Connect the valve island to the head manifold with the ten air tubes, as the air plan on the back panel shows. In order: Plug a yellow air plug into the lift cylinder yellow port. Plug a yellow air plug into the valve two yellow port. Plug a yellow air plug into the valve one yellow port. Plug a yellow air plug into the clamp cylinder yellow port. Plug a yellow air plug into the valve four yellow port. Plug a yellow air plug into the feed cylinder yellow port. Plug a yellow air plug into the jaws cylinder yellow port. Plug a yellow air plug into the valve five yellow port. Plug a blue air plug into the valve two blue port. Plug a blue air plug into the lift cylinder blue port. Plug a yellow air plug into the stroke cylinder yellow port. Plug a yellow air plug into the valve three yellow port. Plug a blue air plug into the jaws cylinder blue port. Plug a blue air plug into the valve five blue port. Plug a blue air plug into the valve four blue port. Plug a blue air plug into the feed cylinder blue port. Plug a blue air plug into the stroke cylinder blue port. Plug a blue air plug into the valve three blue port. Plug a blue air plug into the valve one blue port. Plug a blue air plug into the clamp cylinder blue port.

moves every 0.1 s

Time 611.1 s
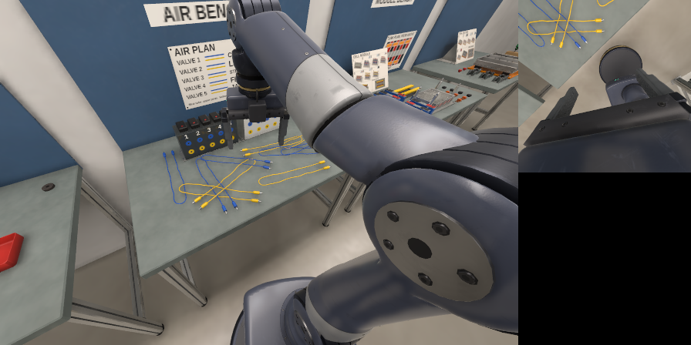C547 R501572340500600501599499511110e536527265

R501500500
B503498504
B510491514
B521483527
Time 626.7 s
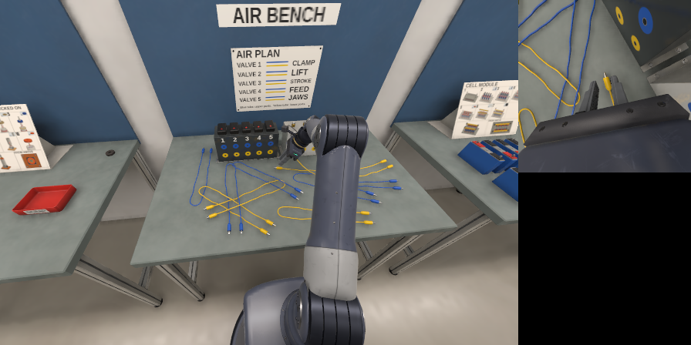C547 R526653412451587507513500599025e546562334

R499521500500498500500
R500522499500498500500
R500519498
R501512499
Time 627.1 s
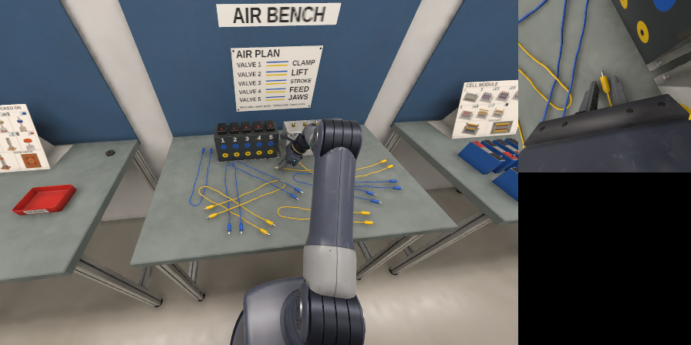C547 R526662412450587505510500599025e546567338

R500506499
R500503499
hold
hold
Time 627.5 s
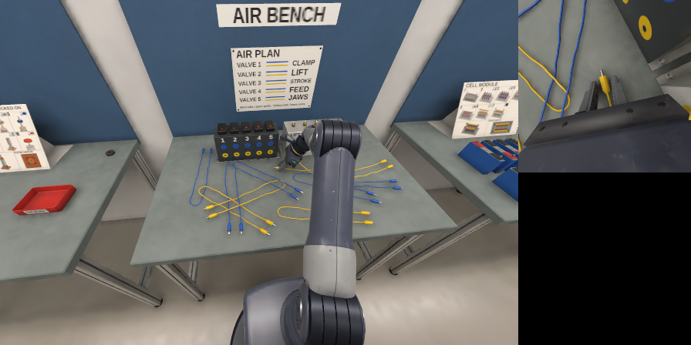C547 R526663412450587505510500599025e547568338

R501499499500500500474
hold
hold
hold
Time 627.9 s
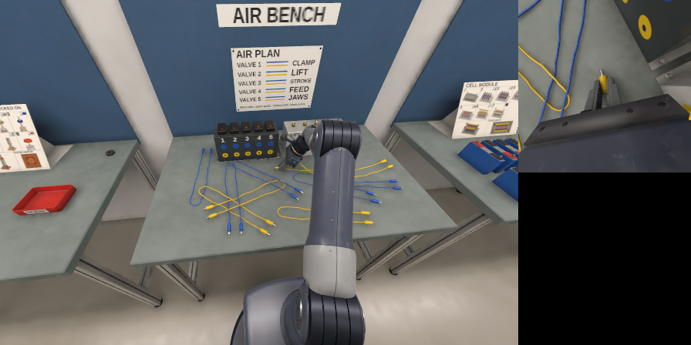C547 R526663411450587505510500599012e547568338

hold
hold
R500492500500501500500
R496483499500503500500
R483475498500512500500
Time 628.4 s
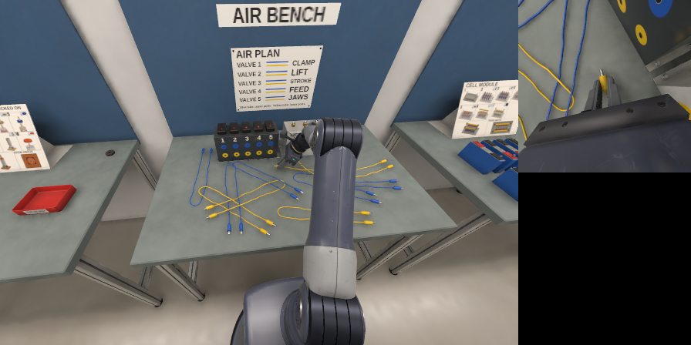C547 R526660411451587506513500599012e546566337

R468472498500523500500
R455477498500532500500
R451486497500536500500
R452492497500536500500
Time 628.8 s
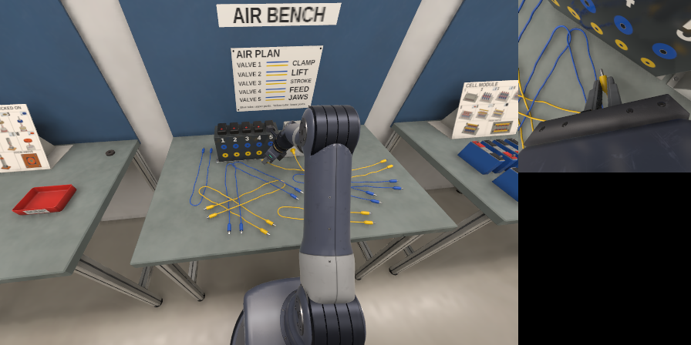C547 R506651411460587530559500580012e535553326

R458494497500534500500
R465497498499530500500
R468497499500527500500
R470498500500524500500
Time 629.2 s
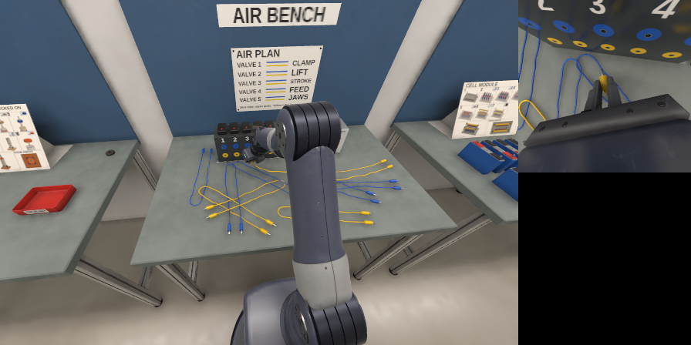C547 R490650410476587544587499549012e523549320

R472499502500522500500
R474501504500520500500
R475502506501518500500
R480504508501515500500
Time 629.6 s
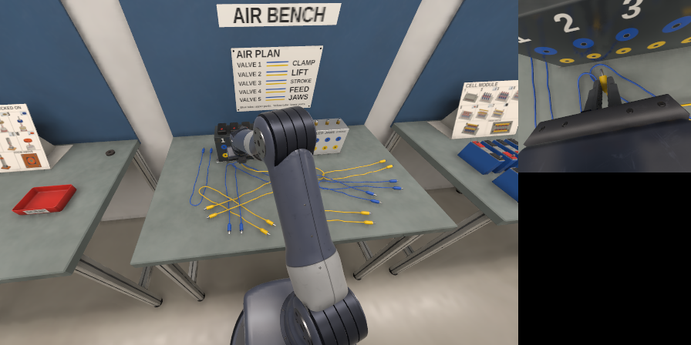C547 R479650413489586549597499523012e513552320

R486505510500511501500
R491505510500508501500
R496505508500505500500
R499503505500503500500
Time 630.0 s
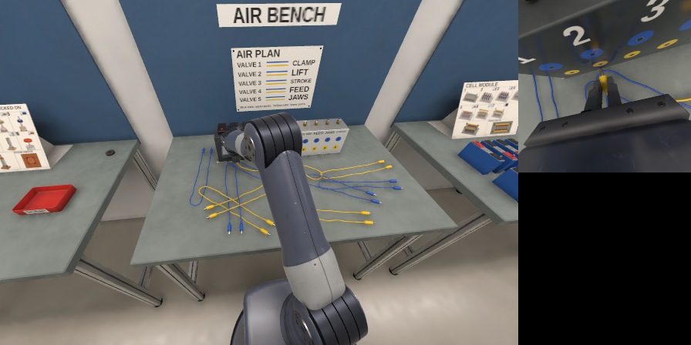C547 R475653417494587550599499512012e509557324

hold
R500499500
hold
R501499499
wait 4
R502498499
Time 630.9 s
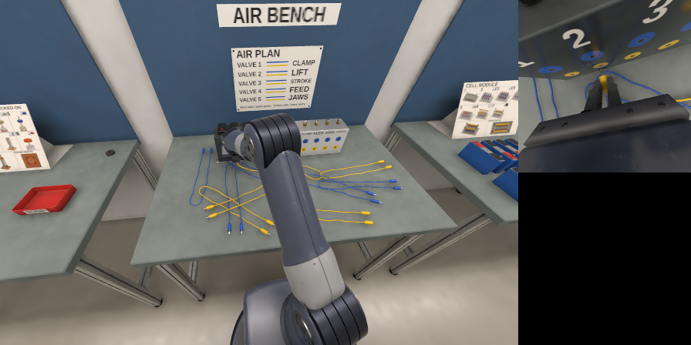C547 R475653417494586550599500512012e508557324

hold
hold
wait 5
R501499501
R501499503
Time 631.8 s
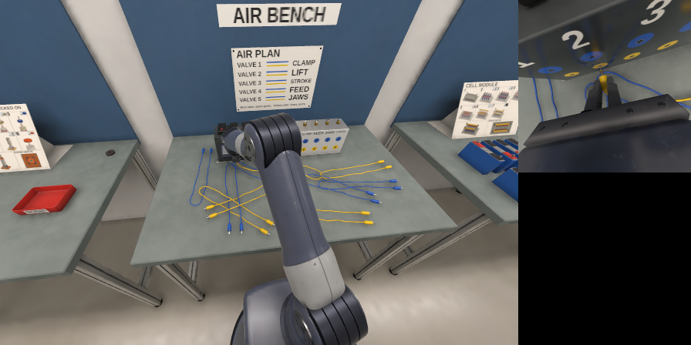C547 R475653418494586550599500512012e508557325

R501499505
R501499506
R500499507
R500499509500501500500
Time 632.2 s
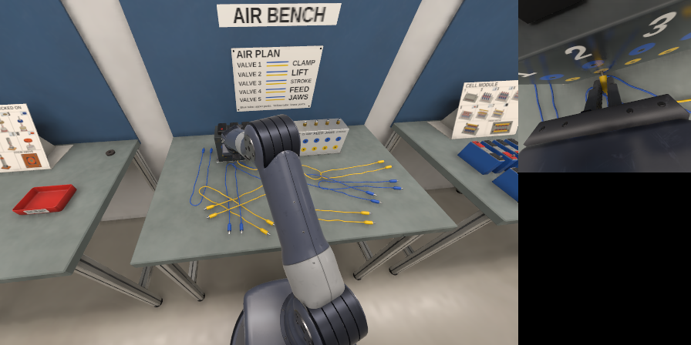C547 R475653420495587550599500512012e508559326

R500499511
R500499511
R500500511
R500500508
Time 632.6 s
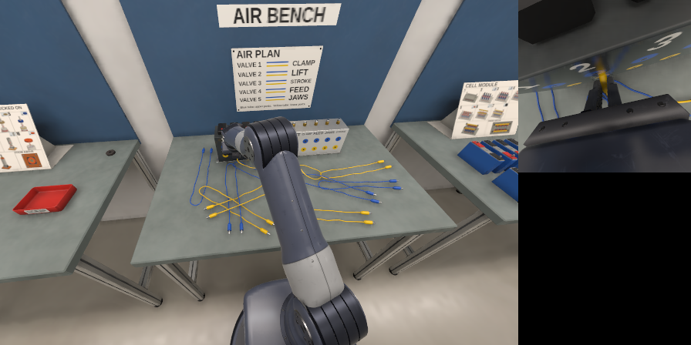C547 R475653423495587548599499511012e508561328

hold
hold
R501499504
R501499500
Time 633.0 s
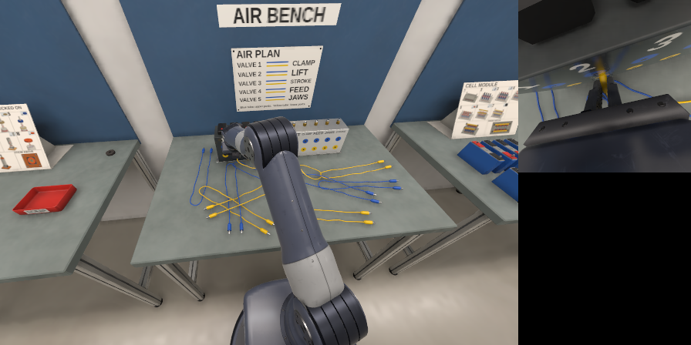C547 R475653423495587548599499511012e508561328

hold
R501499500
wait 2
R502499500501500500514
hold
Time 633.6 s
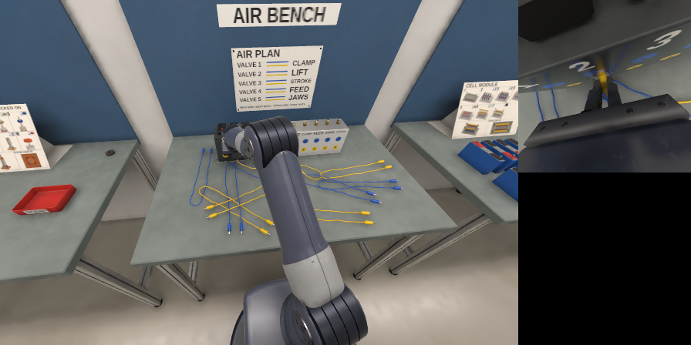C547 R475653422495587549599499511012e508560327

hold
hold
R501496496
R501490492
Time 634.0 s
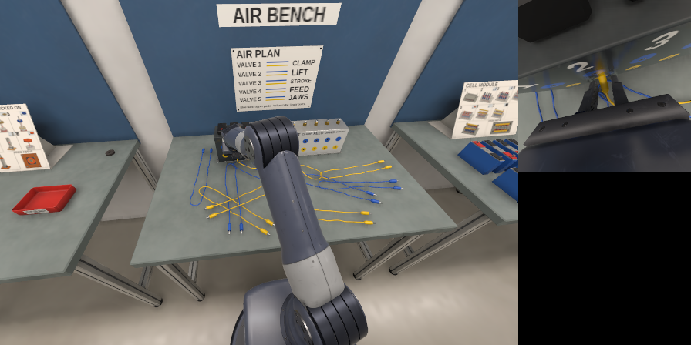C547 R475653422495586550599499511026e508560327

R500481483500495500500
R498471472500487500500
R494469464500478501500
R490473462500472501500
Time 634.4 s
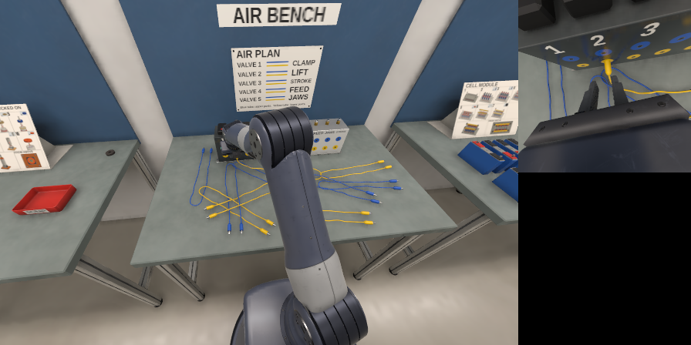C547 R474642411486586548596499529026e512549317

R488478462500470500500
R486482462500468500500
R485487462500466501500
R485492462499465501500
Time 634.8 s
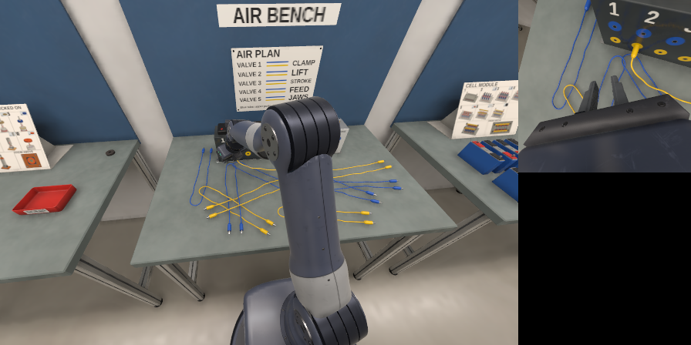C547 R468635395466586537572499569026e517541308

R485498462499465501500
R485504460500463501500
R485510460500463501500
R485516460500463501500
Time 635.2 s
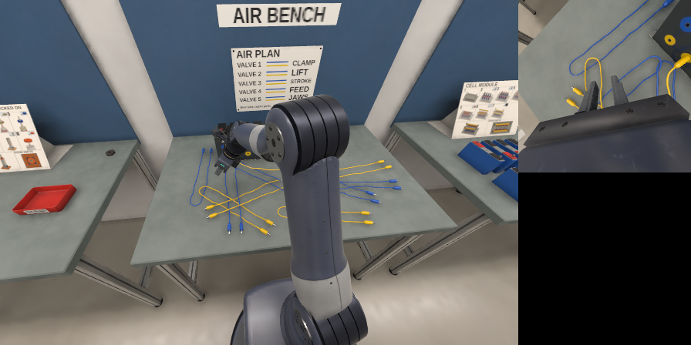C547 R461637378452586514526499597026e518540306

R485521462499465500500
R485523463499467500500
R487522467500473501500
R490519473500481501500
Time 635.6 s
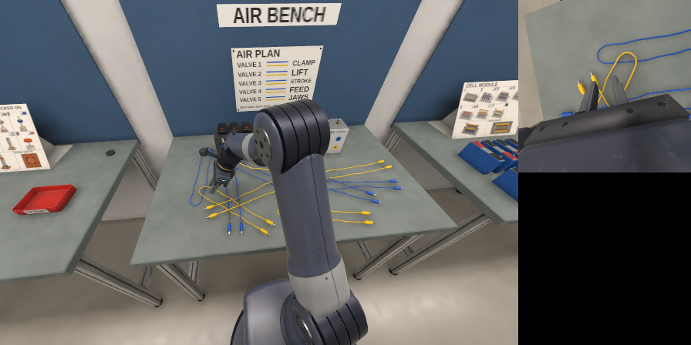C547 R455646362451586489479500598026e514544310

R493514479500487500500
R496510485499491500500
R498505491500495500500
R499502496
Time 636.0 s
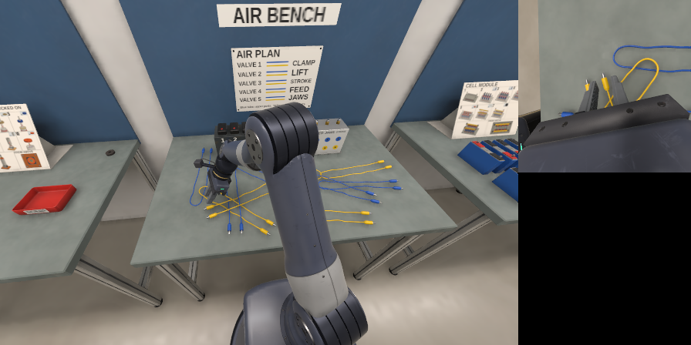C547 R452651356453586482465500594026e511546311

R500500498
hold
R501499499
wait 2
R501507499500499499500
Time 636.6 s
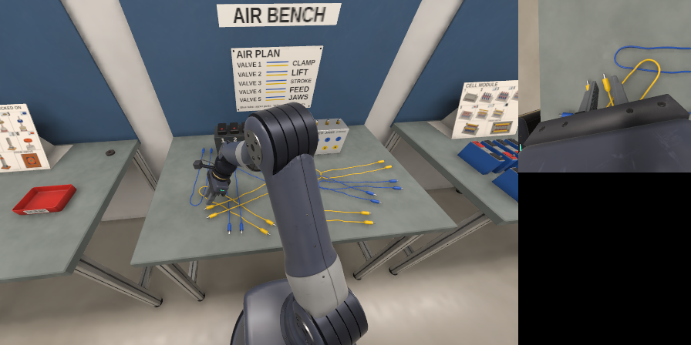C547 R452652355453587482464500593026e510546311

R502515498501499498500
R502520497501499498500
R502522498501500498500
R501519499
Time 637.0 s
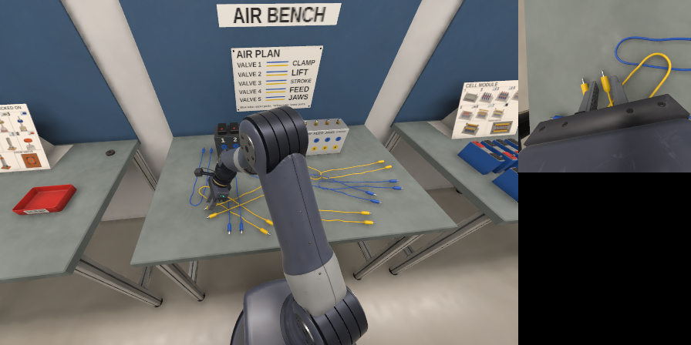C547 R452661355456588483464500593026e508549314

R501513499500500499500
R501506499
R501503499
hold
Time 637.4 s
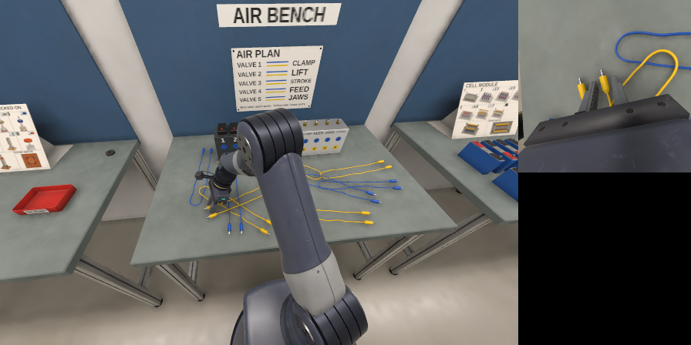C547 R452664355457588483463500593026e507550316

hold
R501499500500500500474
hold
hold
hold
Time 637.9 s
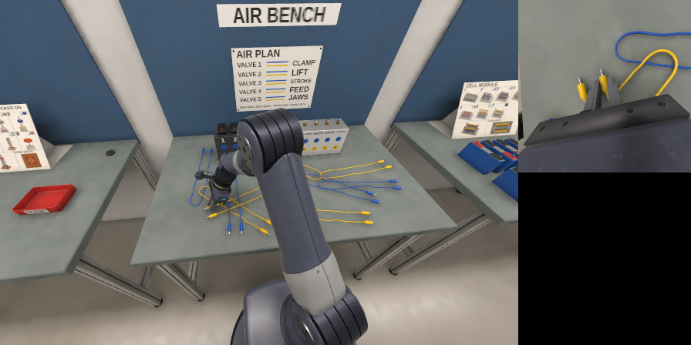C547 R453664355457588482463500593013e507551316

hold
hold
hold
hold
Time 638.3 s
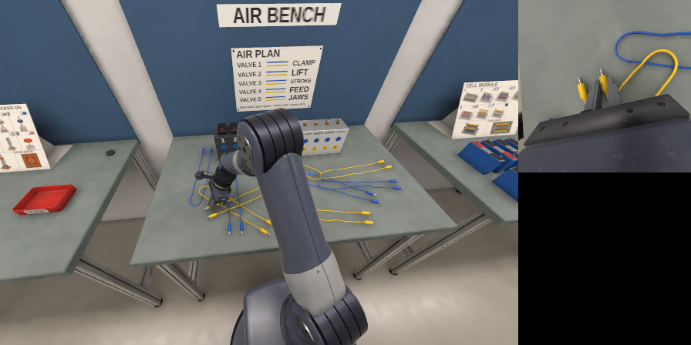C547 R453664355457588482463500593012e507551316

R501492499
R501482500500502500500
R502466503500509500500
R502452508500517501500
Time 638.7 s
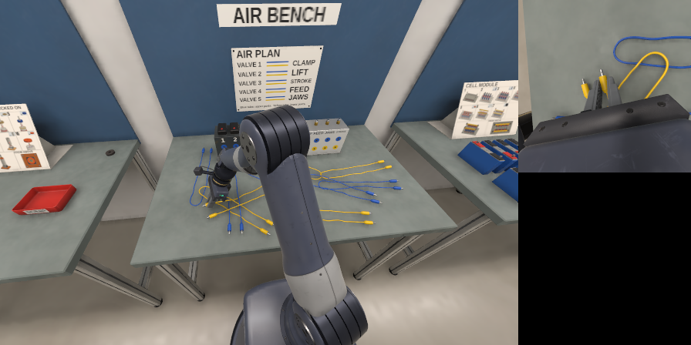C547 R453656355456588485469500595012e509546312

R504445514500524501500
R505443521500530501500
R507448531500535501500
R509458541500538500500
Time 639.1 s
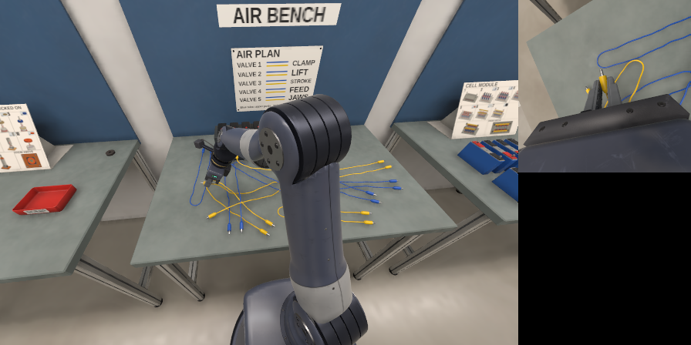C547 R454633365452588506512500599012e517537300

R510472551500540500500
R511487555501540501500
R512501557501541501500
R511514555501540500500
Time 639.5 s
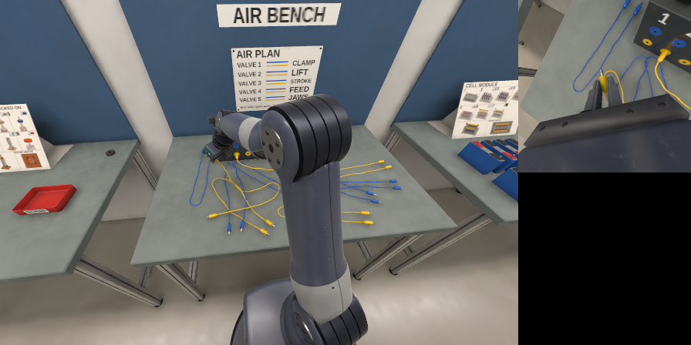C547 R459626388463587532566500575012e516539303

R509528548502538500500
R507540537502534500500
R505544529502529500500
R504543525501525500500
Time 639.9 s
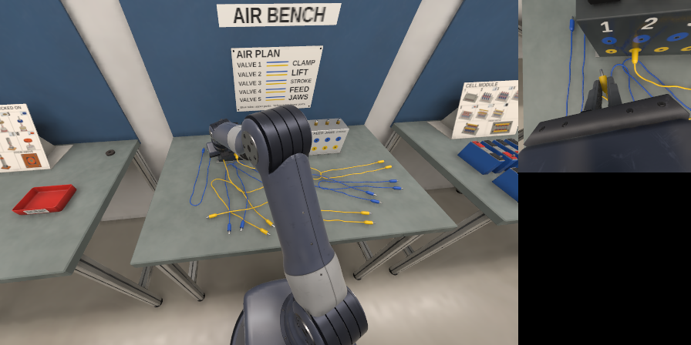C547 R461638404481586547592499538012e508549315

R502534521501519500500
R500525518501512500500
R500516514501508500500
R500510510500505500500
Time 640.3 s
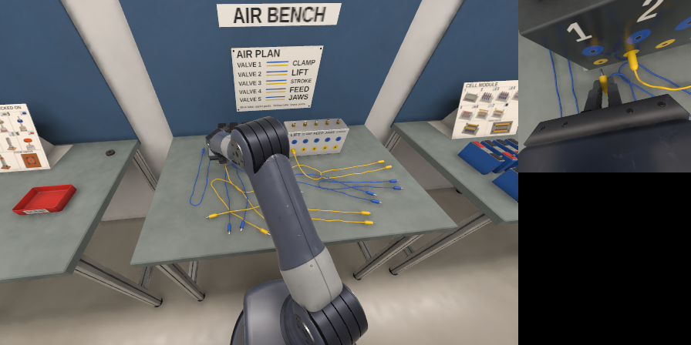C547 R462651414493586551599499515012e502559323

R500504505
R501501502500501500500
hold
hold
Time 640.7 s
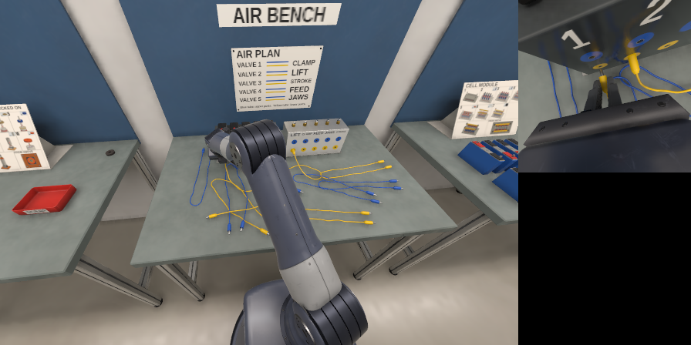C547 R461653416495586551599499511012e501561324

R501499499
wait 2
R501499501
R502498503
hold
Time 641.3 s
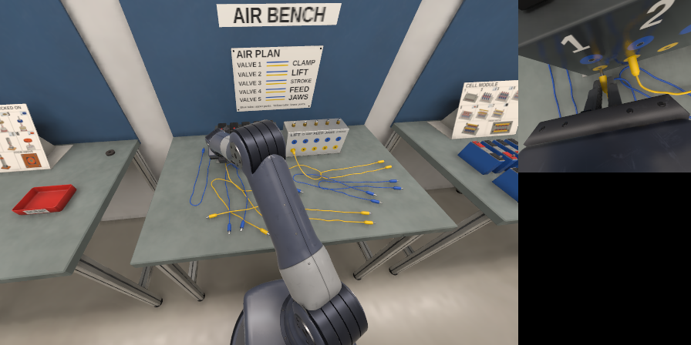C547 R462653417495586551599499511012e501561325

R501498501
R500499502
R500499504
R501499506
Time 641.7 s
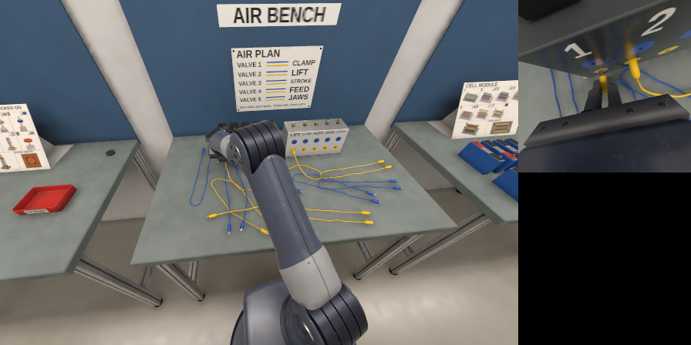C547 R461653419495586551599499511012e501562325

R500500509
R500500510
R500500510
R500500510
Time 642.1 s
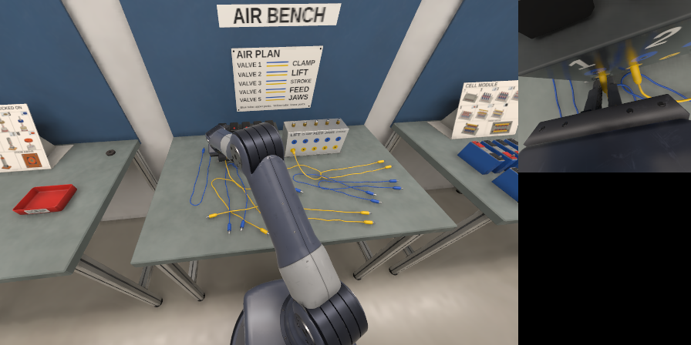C547 R461653421495586550599499511012e501564327

R500500508
hold
hold
R501500503
R501500500
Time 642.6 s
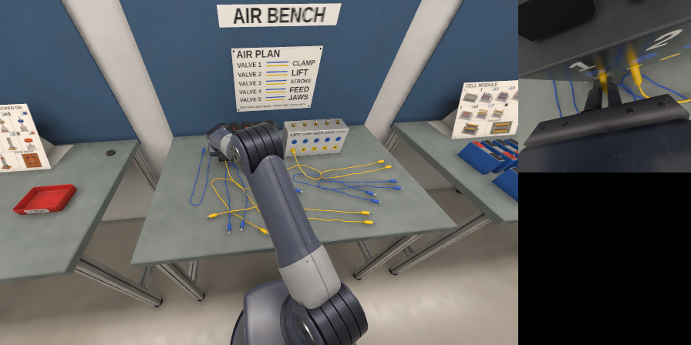C547 R461653421495586550599499511012e501564327

R501500499
hold
hold
R502499500500500500513
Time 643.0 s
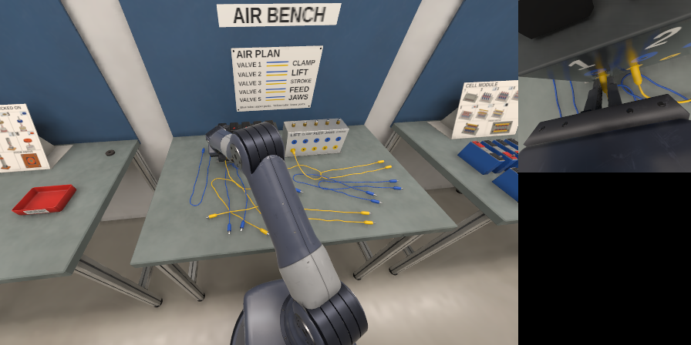C547 R461653421495586551599499511012e501564327

hold
hold
hold
R501496496
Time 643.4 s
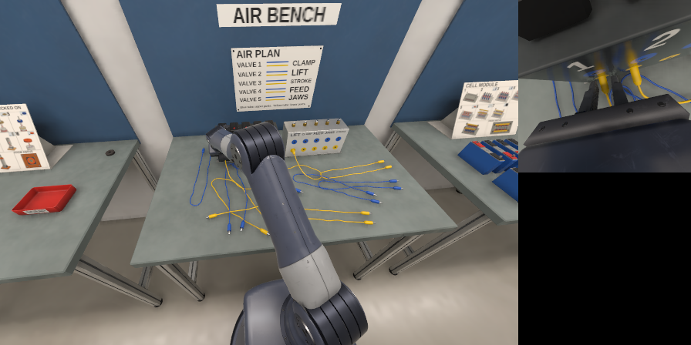C547 R461653421495586551599499511025e501564327

R501490492
R502480482500496500500
R502471469500487500500
R500469461500479501500
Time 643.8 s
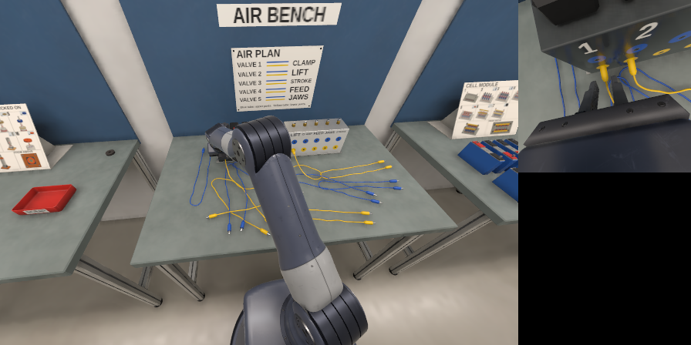C547 R462646413491586550598499520025e504555320

R499473456500474500500
R498478456500471500500
R498482458499470500500
R498487460499470500500
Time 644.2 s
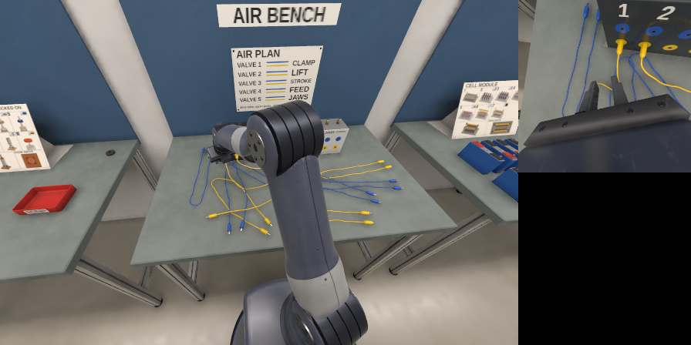C547 R461636395472586543582499557025e512543307

R497492459499469501500
R497498458499467501500
R497504457500466500500
R497510454500464500500
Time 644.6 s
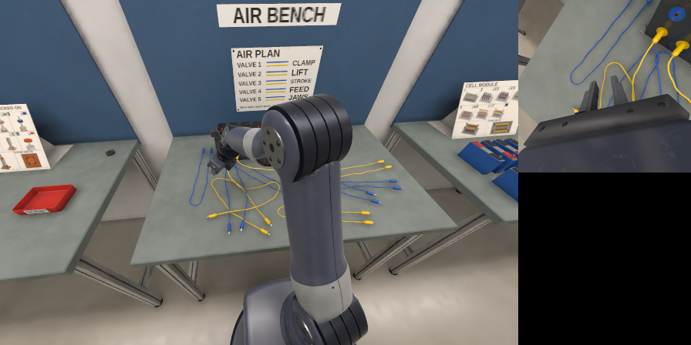C547 R459635379457586527552499586025e517538301

R497517453499463500500
R497521455499465500500
R497525456499468500500
R497523461499474501500
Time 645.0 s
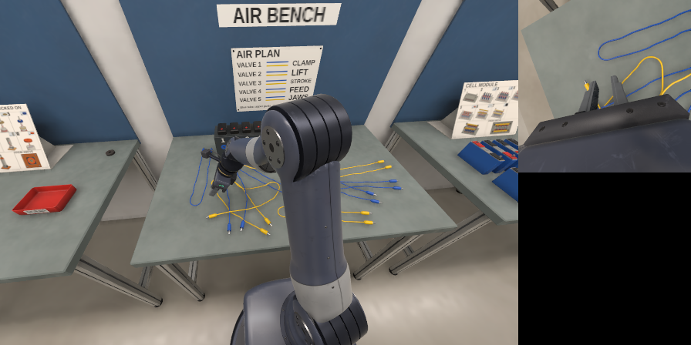C547 R458644357450587499496499600025e517539302

R498519469500482501500
R499514477500488500500
R500509483500492500500
R500505490500496500500
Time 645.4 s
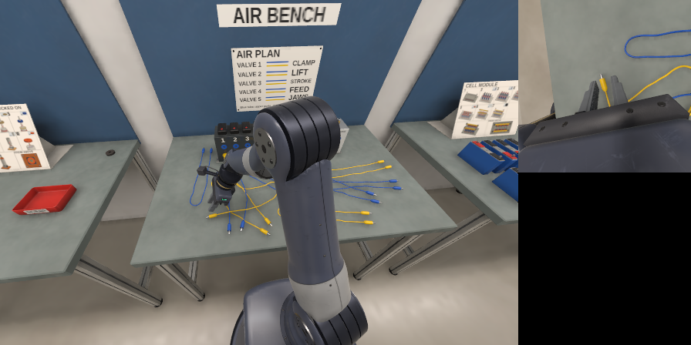C547 R457651347451586488475499597025e514540303

R501503495
R501501498
hold
hold
R500499499500499500500
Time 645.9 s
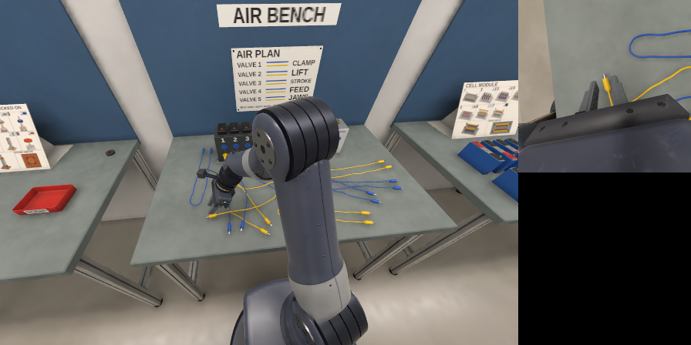C547 R457652345452587488474499597025e514540303

R501501499
R501507499500500498500
R502514498501500496500
R501520498501500495500
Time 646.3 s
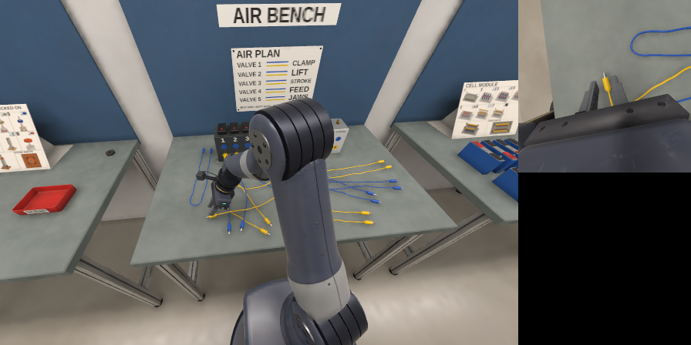C547 R457655345454588488473500596025e512541304

R501522499501500496500
R501518499501500497500
R502512499
R501506500
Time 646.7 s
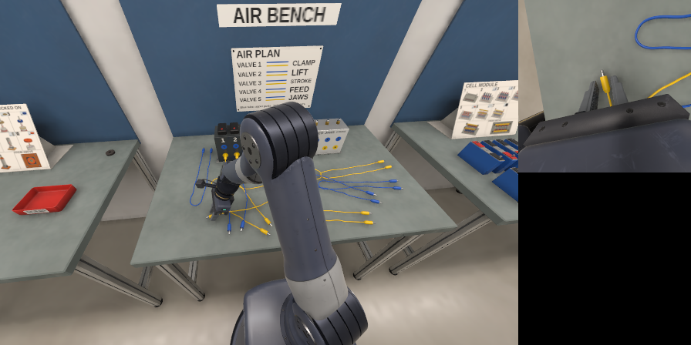C547 R457662345458590488473500596025e509544308

R501503500
hold
hold
hold
R501499499500500500474
